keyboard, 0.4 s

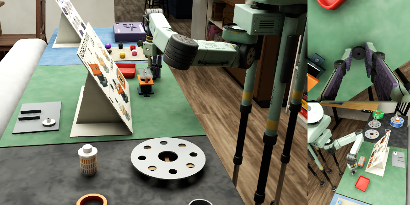R 6 523 1443, 0 100 0, 60 0 80, 25. Base. Camera 549, 1 41 91, 100 -1 0

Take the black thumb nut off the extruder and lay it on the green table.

> f3 z13
